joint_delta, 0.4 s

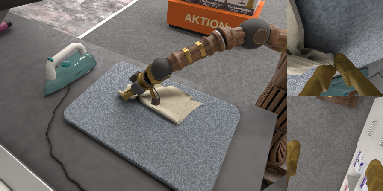R joints 154 2 57 87 -23 -80 59, 364 24 1151, 0 0 -100, 0 100 0, 100. L joints 116 28 -36 45 54 -38 -64, 629 658 963, 61 21 -76, -12 98 17, 1. Torso joints 338. Camera 281 1039 1532, 38 -55 -75, -84 -54 -3

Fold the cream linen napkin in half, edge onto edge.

L503499501506500506494520
